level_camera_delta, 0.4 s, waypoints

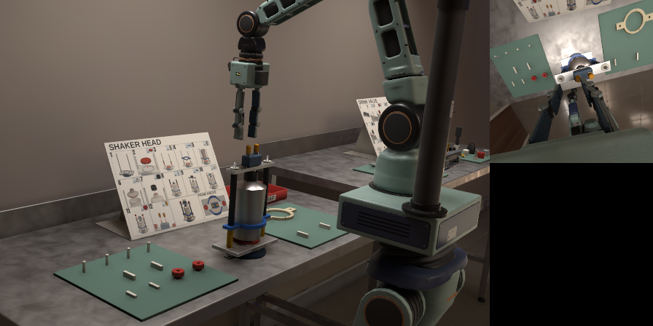R 21 270 1593, 0 100 0, 64 0 77, 46. Base. Camera 619, 1 22 98, 100 -7 0

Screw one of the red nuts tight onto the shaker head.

R442507420500500500500 B500500500
